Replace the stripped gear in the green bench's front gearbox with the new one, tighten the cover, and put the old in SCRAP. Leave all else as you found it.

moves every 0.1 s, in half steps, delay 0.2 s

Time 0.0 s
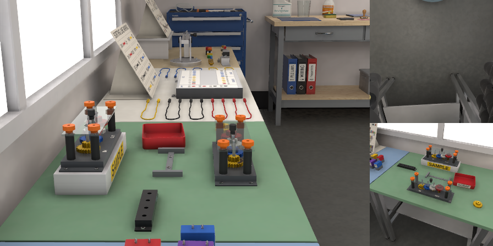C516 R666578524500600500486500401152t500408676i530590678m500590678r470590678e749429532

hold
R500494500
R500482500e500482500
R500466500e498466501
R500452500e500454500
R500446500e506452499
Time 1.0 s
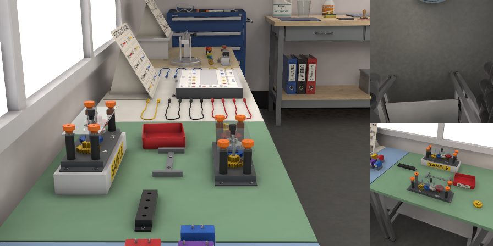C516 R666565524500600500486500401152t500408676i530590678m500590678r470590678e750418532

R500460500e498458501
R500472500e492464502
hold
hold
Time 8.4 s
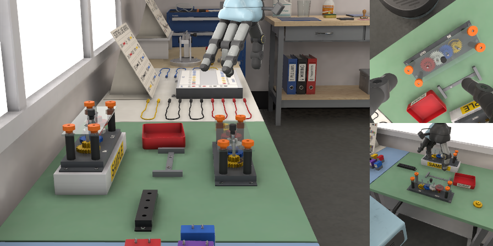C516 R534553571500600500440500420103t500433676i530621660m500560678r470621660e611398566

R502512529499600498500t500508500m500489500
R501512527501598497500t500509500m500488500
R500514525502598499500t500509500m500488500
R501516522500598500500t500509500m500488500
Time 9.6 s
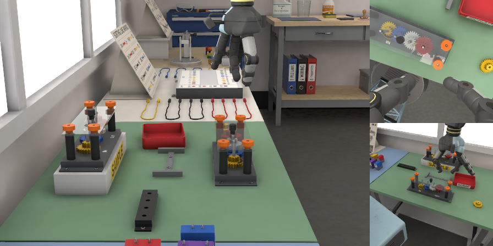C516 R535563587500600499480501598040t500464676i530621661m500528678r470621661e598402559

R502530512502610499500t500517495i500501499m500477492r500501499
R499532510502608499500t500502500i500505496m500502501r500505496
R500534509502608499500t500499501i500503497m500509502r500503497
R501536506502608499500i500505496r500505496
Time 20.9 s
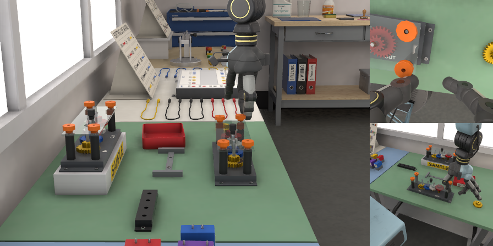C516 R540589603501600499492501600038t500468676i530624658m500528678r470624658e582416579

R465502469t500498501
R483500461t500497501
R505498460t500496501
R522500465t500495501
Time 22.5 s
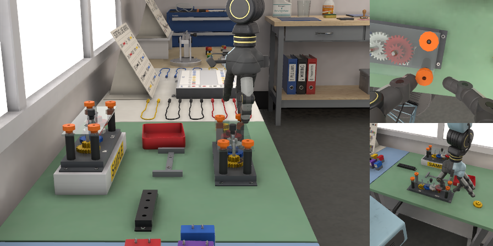C516 R538589595500600499494501600039t500466677i530624658m500528678r470624658e581415574

R484500541t500507498
R466498533t500507498
R457498522t500504499
R447498507
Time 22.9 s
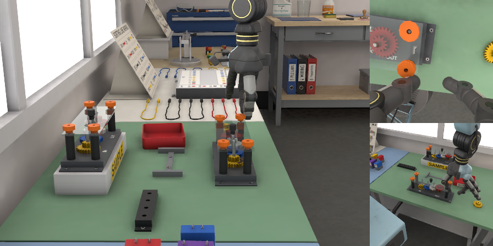C516 R540589602501600499493501600034t500471676i530624658m500528678r470624658e583415579

R453502490t500497501
R467500473t500496501
R483500461t500496501r500501499
R506500458t500496501i500501499
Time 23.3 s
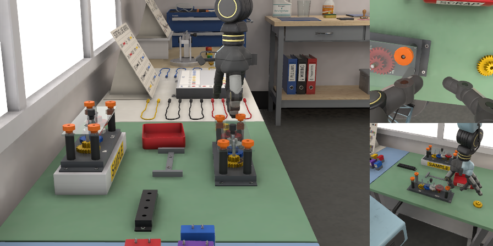C516 R530589603500600499493501600031t500474675i530624658m500528678r470624658e579418578

R523500464
R533500477t500496501
R540500489
R540500503
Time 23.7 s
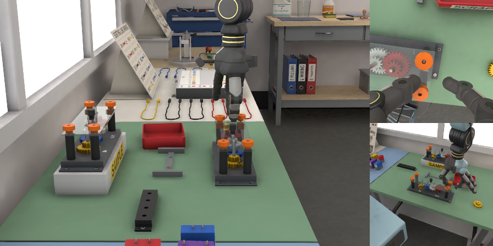C516 R531589595500600500494500600035t500470676i530625657m500528678r470625657e578417573

R537500513
R533500525t500503500
R524500535t500505499
R504500539
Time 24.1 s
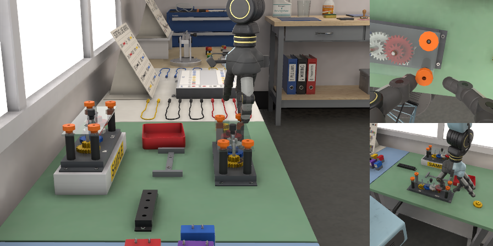C516 R538589594500600500494500600040t500466677i530625657m500528678r470625657e581415574

R483498539t500506499
R467498535t500506499
R453498526t500507499
R440500511t500506499e480514502
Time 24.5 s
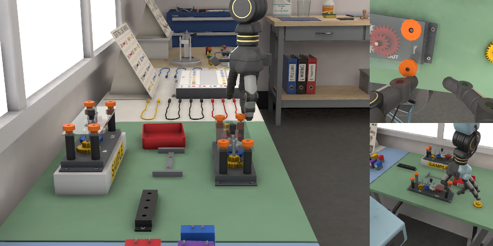C516 R540589602500600499493501600037t500468676i530625657m500528678r470625657e582415578

R442502487t500501499e476514490
R465502469t500498500
R482498460t500496501
R505500460t500496501
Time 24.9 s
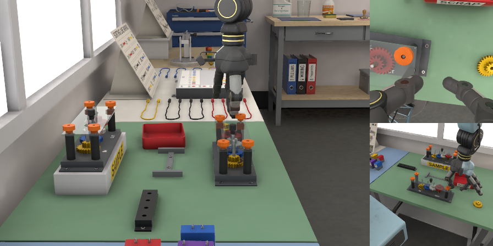C516 R530589602500600499493501600031t500475675i530625657m500528678r470625657e579418579

R523500467t500495501
R534498479t500496501
R539500487
R527502487t500499500
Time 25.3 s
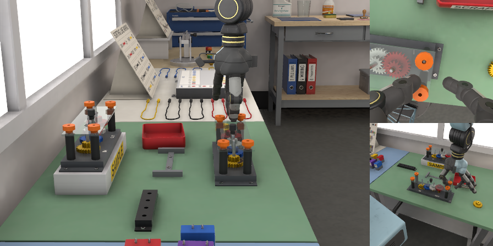C516 R531589595500600500494500600035t500470676i530625657m500528678r470625657e578417574

R512502484t500501500
R502500487
R502500495t500502500
hold
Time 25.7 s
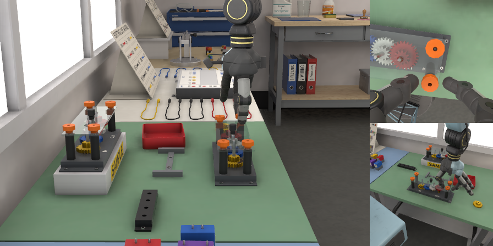C516 R535589592500600500494500600037t500468676i530625657m500528678r470625657e580415572

R500500500
Rt500503500m500498500
Rt500506500m500495500
Rt500506500m500495500
Rt500506500m500495500
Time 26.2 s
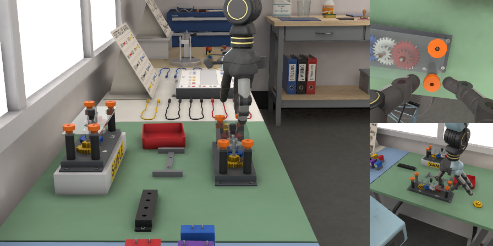C516 R535589591500600499494500600036t500469676i530625657m500528678r470625657e580415572

Rt500506500m500495500
Rt500501499m500499499
Rt500505498i500498502m500492497r500498502
Rt500509497i500493506m500486495r500493506
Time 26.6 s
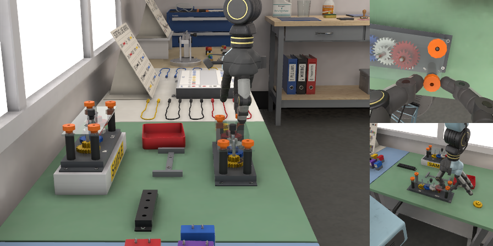C516 R535589591500600499494501600025t500476677i530625657m500524679r470625657e580415572

R502500499500492500500t500512495m500481493
R502498499500456500500t500512496i500492506r500492506
R500498500500418500500i500492506r500492506
R500498500500398500500i500492506r500492506
R500498500500394500500i500492505r500492505
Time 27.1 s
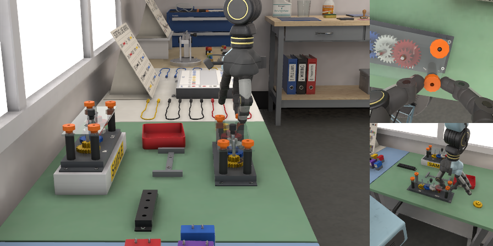C516 R535589591500600500481500598022t500477676i530618663m500523678r470618663e580415573

R500498500500394500500i500492505r500492505
R500498500498396501500i500492505r500492505
R500500500498396501500i500492505r500492505e522508556
R500500500498394501500i500492504r500492504
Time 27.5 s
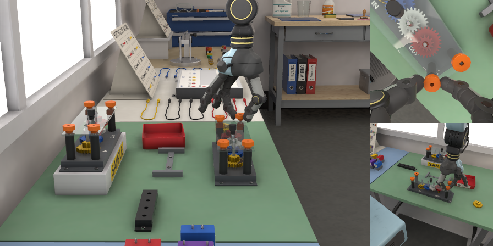C516 R535589591500600500419500559022t500477676i530608669m500522678r470608670e583415581

R500500500500394500500
R499500498500396500500
R499500498500396500500i500496502r500496501
R499500498498402501500
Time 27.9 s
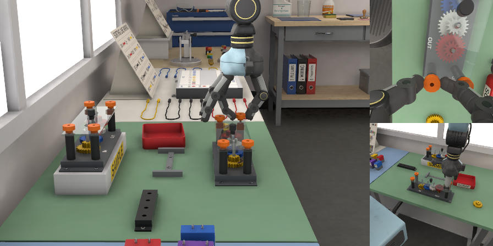C516 R536589591500600500401500485022t500477676i530598675m500522678r470598675e588417592

R499498498498438501500
R499496498498476501500
hold
hold
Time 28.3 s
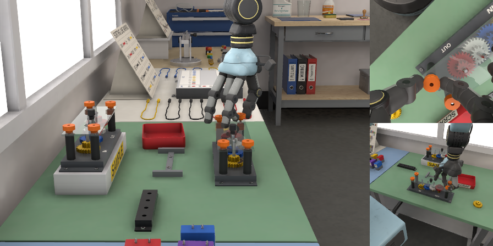C516 R535589591500600500430500429022t500477676i530595676m500522678r470594676e591419600

hold
R499490498
R499478498500504500500
R500466500500510500500
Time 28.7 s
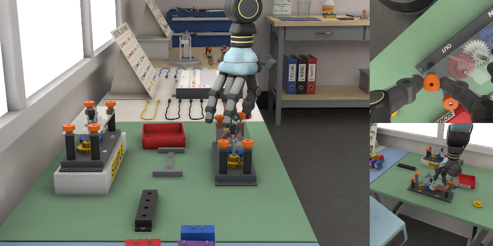C516 R535589591500600499432500427022t500476676i530594677m500522678r470594676e592419601

R500458504500522500500
R502460529500556500500e531476485
R503468551500588500500e523480485
R503484563500606500500e509488483
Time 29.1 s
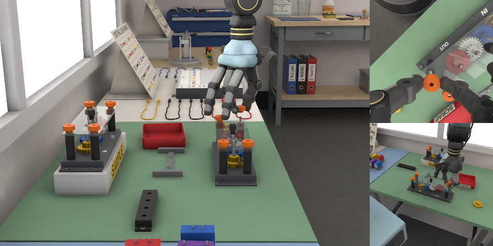C516 R535584591500600499428500430022t500477676i530594677m500522678r470594676e596415599

R502498561499610498500
R501510555499612498500
R502518552500612500500
R502526545502610499500
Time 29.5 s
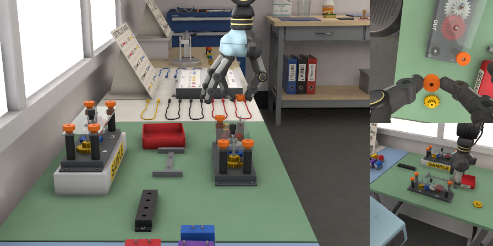C516 R536578603500600499400500496022t500477676i530594677m500522678r470594676e599412595

R504534539502610499500
R502540533502610499500
R500544530500610500500
R501548522500610500500
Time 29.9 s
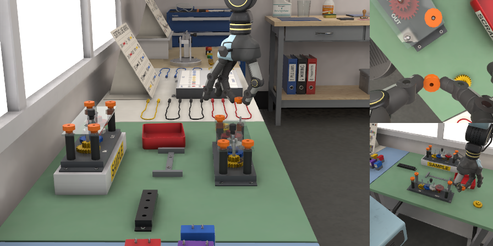C516 R536582611500600499422501562022t500477676i530594677m500522678r470594676e591415592

R501552518502610499500
R501558511502608499500e441538485
R500562509503606501500e441542489
R502562508502598499500e445544492
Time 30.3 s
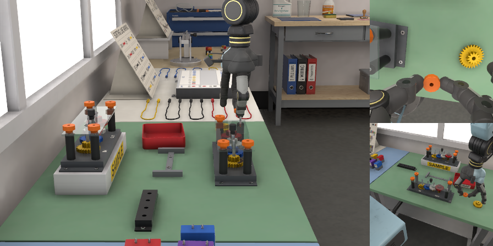C516 R537594618500600499501501600022t500477676i530594677m500522678r470594676e580421589

R500558504502582499500
R500544500503550501500
R500530500501520502500
hold
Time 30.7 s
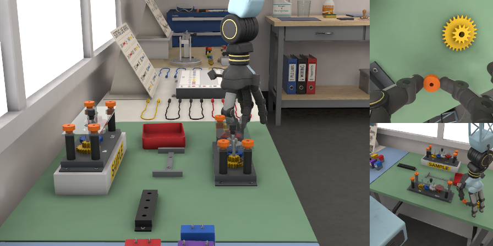C516 R537606619501600499566500575022t500477676i530594677m500522678r470594676e569431588

R501504502500500500500
hold
hold
Rt500506498m500491497
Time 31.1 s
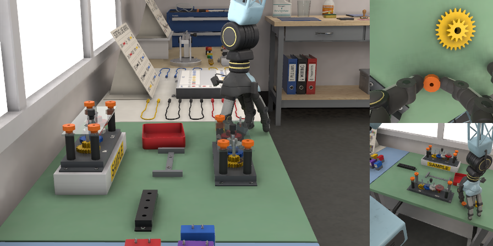C516 R537610619500600499572501569022t500477676i530594677m500522678r470594676e566433589

Rt500501500m500499500
Rt500499500m500501500
hold
Rt500498500
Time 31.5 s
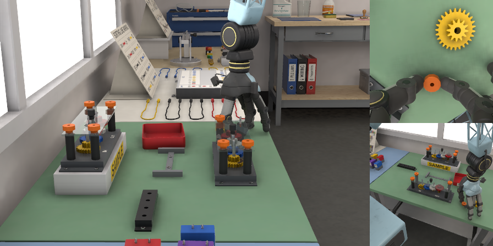C516 R537610619500600499572500569024t500477676i530594677m500524678r470594676e566433589

Rt500498500i500502499m500500499r500502499
Rt500493500i500506497m500504500r500506498
Rt500491500i500517491m500507500r500517491
Rt500490500i500519489m500506500r500520489
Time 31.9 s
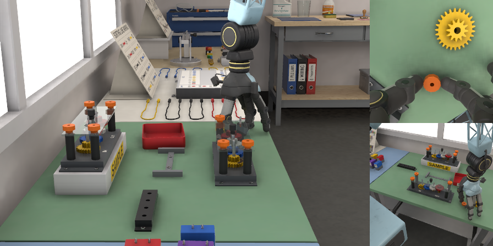C516 R537610619500600500572500569026t500475676i530595677m500525678r470594676e566433589

Ri500516490m500502500r500519488
Rt500495500i500512491r500514490
Rt500499500i500511491m500499500r500509492
Rt500506499i500504496m500492498r500503497
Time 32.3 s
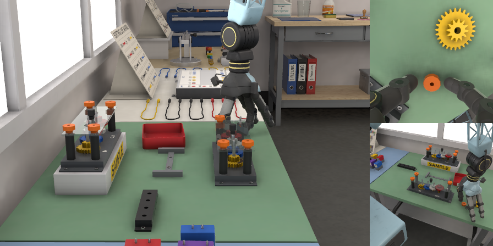C516 R537610619500600500572500569041t500466676i530615665m500530678r470618663e566433589

Rt500512498i500497502m500486496r500497503
Rt500513497i500492506m500484495r500494505
R500490500t500499501i500505496m500506502r500505496
R500470500m500510504
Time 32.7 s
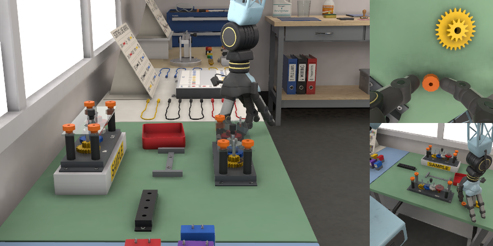C516 R537610619500600500572500569026t500471675i530619661m500521675r470619662e566433589

R498442497500512500500t500495502m500511504r500505495
R498418492500532500500i500502498m500504501r500505496
R490408483500548500500t500499500r500505496
R481410467500558500500m500499499r500505496
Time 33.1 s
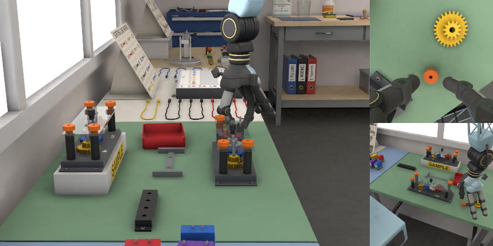C516 R536602619500600500576500565038t500469676i530625657m500530679r470620661e569429585

R473422456499564498500
R467444441499564498500
R460462433501562497500
R457480423501562497500
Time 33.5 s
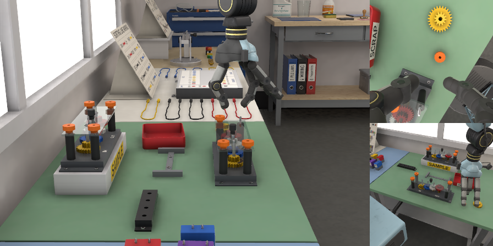C516 R533586613499600500594501533037t500469676i530625657m500529678r470625657e574418568

R450496415500562500500
R459520427500550500500
R475540455500534500500
R489544481500518500500
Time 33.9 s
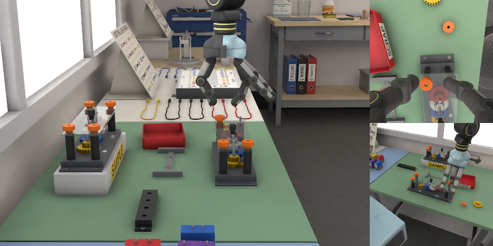C516 R525581598500600500599500488037t500469676i530625657m500529678r470623658e572418549

R498536497
R500520500
hold
R500500500
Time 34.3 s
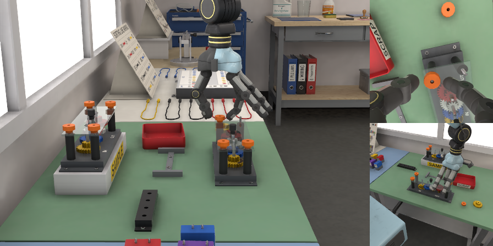C516 R521589591500600500596500471037t500469676i530625657m500529678r470623658e565424544

hold
hold
Rt500504500m500496500
Rt500505500m500495500
Rt500505500m500495500
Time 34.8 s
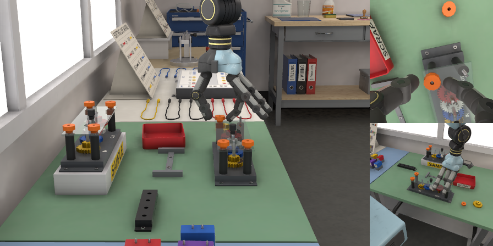C516 R521590591500600500596500472037t500469676i530625657m500529678r470623658e565424545

Rt500505500m500495500
Rt500505500m500495500
Rt500505500m500500499
Rt500505500m500501500
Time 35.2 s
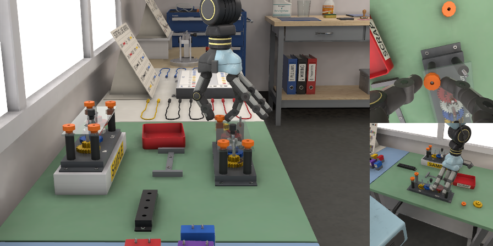C516 R521590591500600500596500472027t500474676i530625657m500524678r470623658e565424545

Rt500504499i500499501m500492498r500501499
Rt500509496i500493506m500481494r500497502
Rt500515494m500472489r500494505
R500498500500474500500t500516493i500492506r500492507e507492521
R500498500500432500500i500492506m500473489r500494505
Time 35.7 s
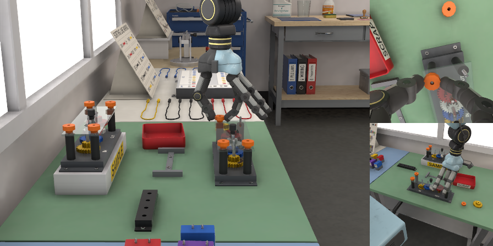C516 R521590591500600500596500472022t500477676i530621660m500522678r470619662e565424545

R500498500500402500500t500516494i500492506r500495504
R500498500500394500500i500492505r500495503
R500498500500394500500i500492505
R500498500498394501500i500492505r500497502
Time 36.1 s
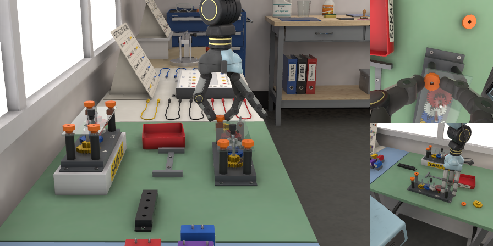C516 R521590591500600500599500512021t500478675i530613666m500522678r470612668e567422551

R500498500498394501500i500492505r500494503
R500498500500396500500i500492505
R499498498500396500500
R499498498498396501500r500495502
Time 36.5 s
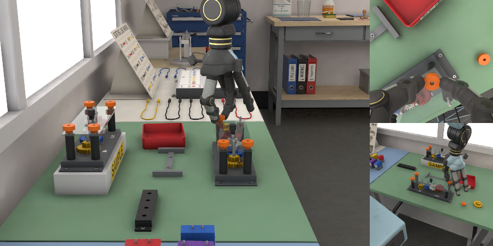C516 R521590591500600500555500584021t500478675i530602673m500522678r470605672e570420561

R497498499498422501500i500499500r500494503
R497498499498462501500
Rr500495502
Ri500498501
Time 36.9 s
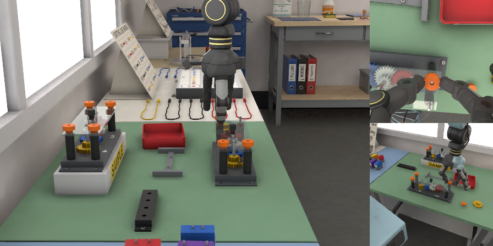C516 R521590591500600500494500600021t500478676i530598675m500522678r470598675e573419570

Rt500515494i500497501m500474489
R500498500t500507498i500499500m500487496r500501500
R502498503t500499500i500501499m500499500r500502499
R510498513m500501500
R519498526e513496523
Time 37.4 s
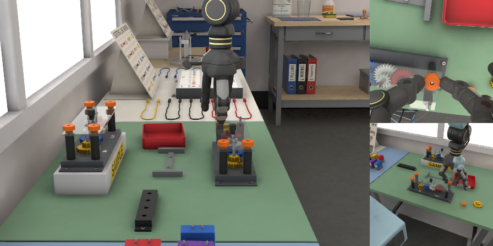C516 R521590591500600500493500600021t500478676i530596676m500522678r470594676e574419571

R527500535t500501499i500501500m500502500e516496528
R528500542t500503499m500502500e515498526
R512500542t500502498i500504499m500505500r500504499e508502523
R491500542i500514492r500514493e498508522
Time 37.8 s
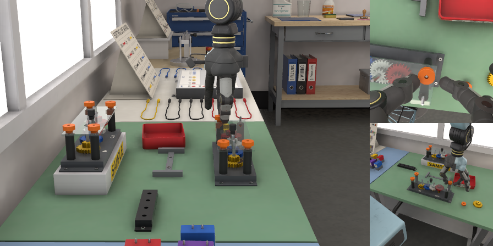C516 R524589594500600500493500600029t500470677i530597675m500523678r470596675e576419574

R474500535t500502498i500516490r500517490e491512517
R460500527i500518487r500516489e485514511
R448500513i500514490r500515489e482516501
R449502494i500510492r500511491e477516492
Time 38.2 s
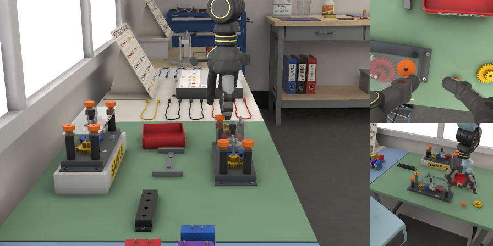C516 R526589603501600499492501600035t500469676i530609669m500527678r470608670e577420579

R461502476t500497501r500507494e479510482
R476500461r500504497e485502474
R497500458i500501499e497496474
R517500461t500498501i500501499e506490478
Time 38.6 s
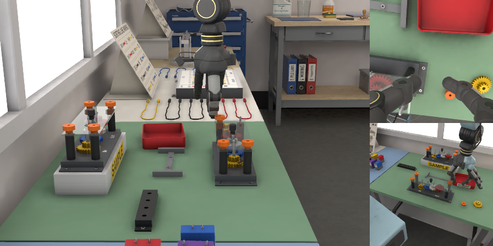C516 R516589603500600499493501600032t500472675i530623658m500528678r470622659e573422578

R531500473t500498501e511486487
R539500483t500497501e513486495
R542502497e515488503
R540502510t500501500e516490507
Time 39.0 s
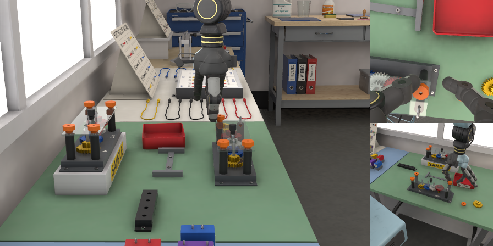C516 R517589595500600500494500600035t500469676i530624657m500528678r470625657e573421573

R534500520t500503499e515492515
R528500530t500505499e513494520
R513500539e508502523
R493500541t500506499e499508523
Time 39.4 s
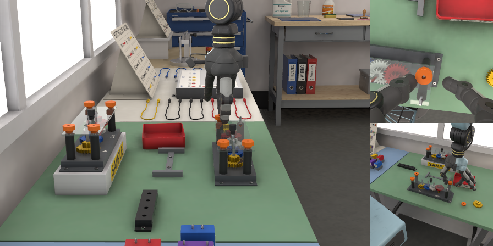C516 R525589595500600500494500600039t500465677i530624657m500528678r470625657e576419574

R474500535t500507499e492512518
R459500530t500508498
R447500516
R436500499
